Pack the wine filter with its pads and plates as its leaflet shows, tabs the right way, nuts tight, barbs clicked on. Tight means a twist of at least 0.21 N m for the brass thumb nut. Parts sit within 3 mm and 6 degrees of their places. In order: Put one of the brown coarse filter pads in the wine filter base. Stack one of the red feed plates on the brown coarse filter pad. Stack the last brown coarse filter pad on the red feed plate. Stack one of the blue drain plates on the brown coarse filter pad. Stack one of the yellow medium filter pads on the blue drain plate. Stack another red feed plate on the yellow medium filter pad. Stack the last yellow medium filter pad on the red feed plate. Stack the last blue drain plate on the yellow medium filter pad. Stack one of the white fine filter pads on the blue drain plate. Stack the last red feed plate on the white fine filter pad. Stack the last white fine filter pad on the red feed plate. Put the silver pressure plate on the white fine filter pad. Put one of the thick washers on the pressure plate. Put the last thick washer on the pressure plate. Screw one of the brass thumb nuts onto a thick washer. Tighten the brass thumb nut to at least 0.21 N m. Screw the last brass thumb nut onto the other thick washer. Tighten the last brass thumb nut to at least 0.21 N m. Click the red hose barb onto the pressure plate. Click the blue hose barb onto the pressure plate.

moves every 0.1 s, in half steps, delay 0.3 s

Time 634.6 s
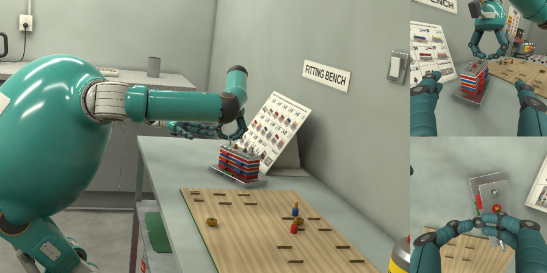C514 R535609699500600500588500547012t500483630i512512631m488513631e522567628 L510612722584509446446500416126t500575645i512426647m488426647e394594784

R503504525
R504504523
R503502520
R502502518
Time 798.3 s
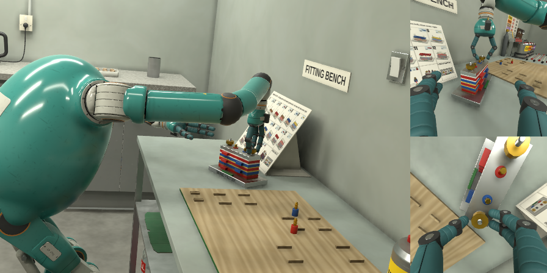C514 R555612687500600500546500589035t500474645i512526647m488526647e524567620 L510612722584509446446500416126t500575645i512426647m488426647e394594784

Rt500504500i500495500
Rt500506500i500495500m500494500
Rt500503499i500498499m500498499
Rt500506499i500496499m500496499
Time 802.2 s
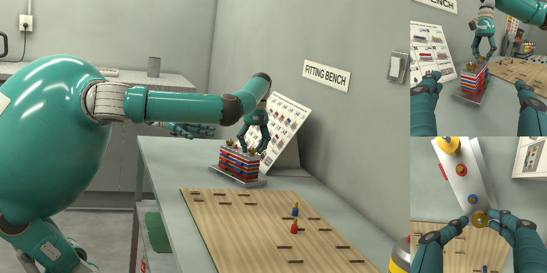C514 R555612687500600500590500543035t500473645i512525647m488526647e524567620 L510612722584509446446500416126t500575645i512426647m488426647e394594784

R500500500500472500500
hold
Rt500503500i500496500m500496500
Rt500505500i500495500m500494500
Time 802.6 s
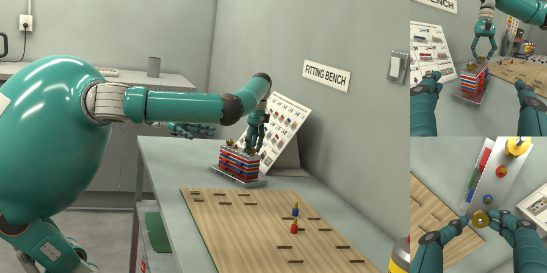C514 R555612686500600500543500590035t500473645i512525647m488526647e524567620 L510612722584509446446500416126t500575645i512426647m488426647e394594784

Ri500495500m500494500
Rt500505500i500495500m500494500
Rt500501500i500499500m500498499
Rt500503499i500497499m500496498
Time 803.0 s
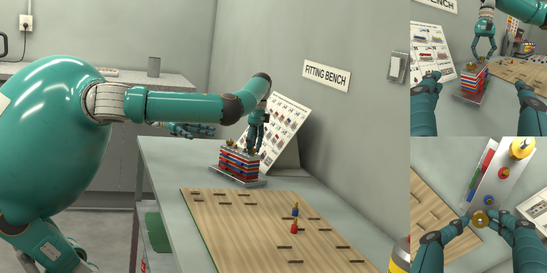C514 R555612686500600500540500591030t500476645i512523647m488523647e524567620 L510612722584509446446500416126t500575645i512426647m488426647e394595784

Rt500506498i500495498m500494498
Rt500508497i500493498m500492498
R500500500500506500500
R500500500500542500500t500505499i500495499m500494499
R500498500500582500500e500496500
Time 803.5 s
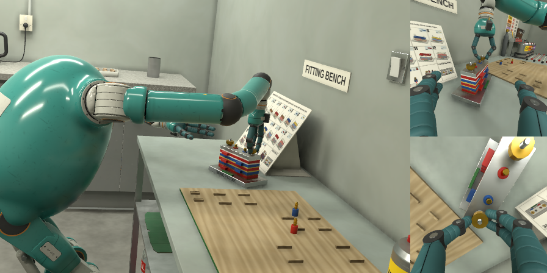C514 R555612687500600500541500591022t500480645i512520646m488520647e524567620 L510612722584509446446500416126t500575645i512426647m488426647e394595784

R500500500500604500500m500494498
R500500500500608500500t500505498
R500500500500608500500
R499500502500610500500e499500502
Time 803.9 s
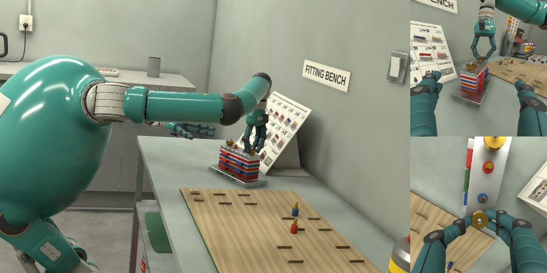C514 R555612687500600500573500568022t500480645i512519647m488519647e524567620 L510612722584509446446500416126t500575645i512426647m488426647e394595784

R499500502500610500500
R500500500500604500500i500496499m500495499
R500500500500568500500t500502500i500499500m500498500
R500498500500528500500t500499500i500501500m500501500
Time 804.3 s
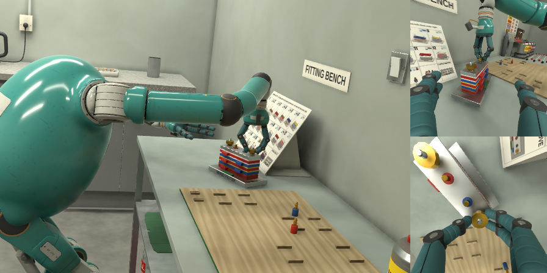C514 R555612687500600500600500493021t500480645i512519647m488519647e524567621 L510612722584509446446500416126t500575645i512426647m488426647e394595784

Rt500498500i500502500m500502500
R498500499t500497500i500503500m500503500
Rt500496500i500504500m500504500
R500500500t500496500i500505500m500505500
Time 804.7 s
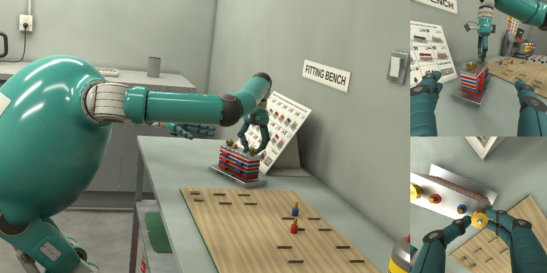C514 R555612687500600500589500454024t500479645i512520647m488520647e524568621 L510612722584509446446500416126t500575645i512426647m488426647e394595784

hold
Rt500498500
hold
R500500500500494500500
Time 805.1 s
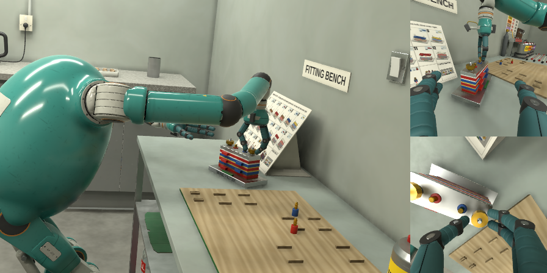C514 R555612687500600500589500454033t500475645i512524647m488524647e524568621 L510612722584509446446500416126t500575645i512426647m488426647e394595784

R500500500500458500500
R500500500500418500500e499492497
R499500497500396500500
R501498498500392500500
R501504498500392500500
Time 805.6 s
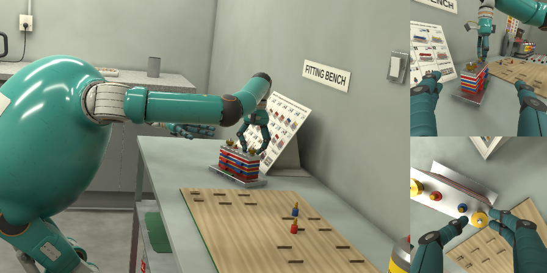C514 R555612687500600500594500466035t500473645i512526647m488526647e524568621 L510612722584509446446500416126t500575645i512426647m488426647e394595784

R500500500500390500500
R501500498500390500500
R501500498500396500500e501492498
R501500498500432500500
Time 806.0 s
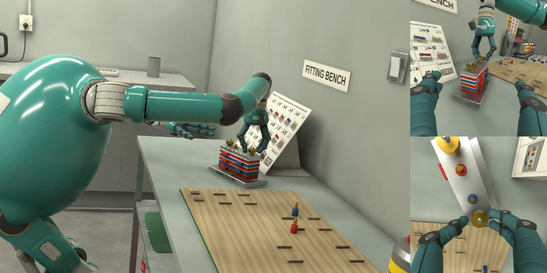C514 R555612687500600500591500542035t500473645i512526647m488526647e524567620 L510612722584509446446500416126t500575645i512426647m488426647e394594784

R500498500500474500500
hold
Rt500503500i500496500m500496500
Rt500505500i500494500m500494500
